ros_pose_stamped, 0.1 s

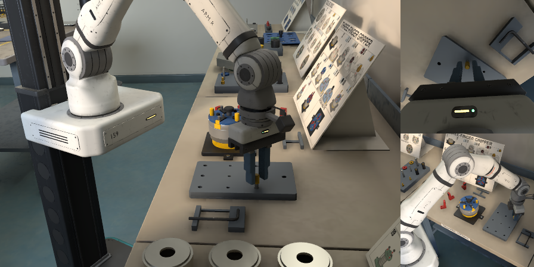R 633 -87 47, 0 0 -100, -39 -92 0, 24. Base. Camera 981 -771 468, -53 75 -39, 83 56 -5
pose: {position: {x: 0.6334, y: -0.0871, z: 0.0466}, orientation: {x: 0.980, y: -0.199, z: -0.001, w: 0.000}}
gripper: {position: 0.0235}
base: {forward: 0.0000, left: 0.0000, turn_left: 0.000}

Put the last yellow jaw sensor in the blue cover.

pose: {position: {x: 0.6334, y: -0.0871, z: 0.0465}, orientation: {x: 0.980, y: -0.199, z: -0.001, w: 0.000}}
gripper: {position: 0.0012}
